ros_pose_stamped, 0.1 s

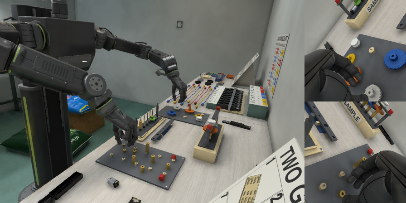R 524 -203 44, -1 0 -100, 93 38 -1, 18, tips 12 24 105, 20 55 106, 5 55 106, -8 34 55, -17 32 50. L 547 258 61, 0 0 -100, -94 34 0, 20, tips 13 -23 104, 20 -56 105, 5 -55 105, -8 -33 55, -18 -33 50. Base. Camera 829 -677 377, -39 86 -33, 90 43 6
right_pose: {position: {x: 0.5242, y: -0.2030, z: 0.0438}, orientation: {x: -0.558, y: -0.830, z: 0.002, w: 0.002}}
right_gripper: {position: 0.0180}
right_thumb: {thumb_x: 0.0124, thumb_y: 0.0243, thumb_z: 0.1048}
right_index: {index_x: 0.0202, index_y: 0.0551, index_z: 0.1058}
right_middle: {middle_x: 0.0053, middle_y: 0.0547, middle_z: 0.1057}
right_ring: {ring_x: -0.0080, ring_y: 0.0337, ring_z: 0.0553}
right_little: {little_x: -0.0174, little_y: 0.0325, little_z: 0.0497}
left_pose: {position: {x: 0.5466, y: 0.2578, z: 0.0613}, orientation: {x: -0.574, y: 0.819, z: 0.001, w: 0.001}}
left_gripper: {position: 0.0203}
left_thumb: {thumb_x: 0.0127, thumb_y: -0.0227, thumb_z: 0.1042}
left_index: {index_x: 0.0204, index_y: -0.0559, index_z: 0.1049}
left_middle: {middle_x: 0.0052, middle_y: -0.0553, middle_z: 0.1053}
left_ring: {ring_x: -0.0081, ring_y: -0.0335, ring_z: 0.0552}
left_little: {little_x: -0.0177, little_y: -0.0326, little_z: 0.0496}
base: {forward: 0.0000, left: 0.0000, turn_left: 0.000}

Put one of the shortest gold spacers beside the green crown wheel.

right_pose: {position: {x: 0.5241, y: -0.2031, z: 0.0401}, orientation: {x: -0.558, y: -0.830, z: 0.002, w: 0.002}}
right_gripper: {position: 0.0181}
right_thumb: {thumb_x: 0.0123, thumb_y: 0.0243, thumb_z: 0.1048}
right_index: {index_x: 0.0201, index_y: 0.0551, index_z: 0.1058}
right_middle: {middle_x: 0.0053, middle_y: 0.0546, middle_z: 0.1057}
right_ring: {ring_x: -0.0081, ring_y: 0.0335, ring_z: 0.0550}
right_little: {little_x: -0.0177, little_y: 0.0324, little_z: 0.0494}
left_pose: {position: {x: 0.5454, y: 0.2574, z: 0.0560}, orientation: {x: -0.574, y: 0.819, z: 0.001, w: 0.001}}
left_gripper: {position: 0.0202}
left_thumb: {thumb_x: 0.0128, thumb_y: -0.0226, thumb_z: 0.1042}
left_index: {index_x: 0.0203, index_y: -0.0559, index_z: 0.1049}
left_middle: {middle_x: 0.0052, middle_y: -0.0551, middle_z: 0.1052}
left_ring: {ring_x: -0.0081, ring_y: -0.0334, ring_z: 0.0553}
left_little: {little_x: -0.0173, little_y: -0.0325, little_z: 0.0491}
base: {forward: 0.0000, left: -0.0001, turn_left: 0.000}
